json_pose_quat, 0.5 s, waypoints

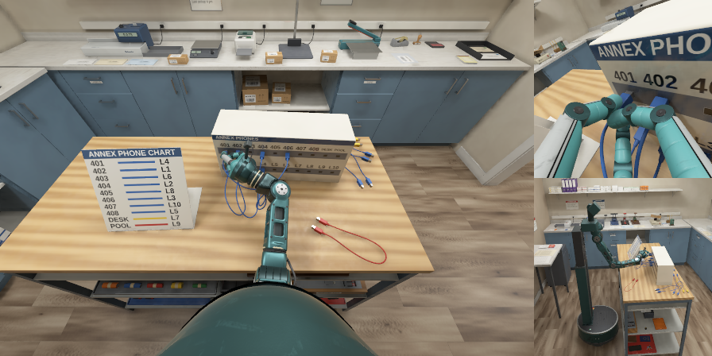R 655 144 161, 78 59 -20, 27 -60 -75, 9, tips 0 -10 154, -9 -5 133, -16 9 155. Base. Head 0 50. Camera 107 0 688, 64 0 -77, 0 -100 0
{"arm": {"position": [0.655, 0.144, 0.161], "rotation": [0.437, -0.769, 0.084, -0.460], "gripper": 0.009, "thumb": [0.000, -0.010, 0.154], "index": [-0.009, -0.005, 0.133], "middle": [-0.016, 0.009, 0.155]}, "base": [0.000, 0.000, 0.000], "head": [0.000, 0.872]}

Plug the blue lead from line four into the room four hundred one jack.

{"arm": {"position": [0.654, 0.145, 0.161], "rotation": [0.436, -0.769, 0.084, -0.460], "gripper": 0.023, "thumb": [0.000, -0.022, 0.153], "index": [-0.010, -0.005, 0.133], "middle": [-0.027, 0.015, 0.155]}}
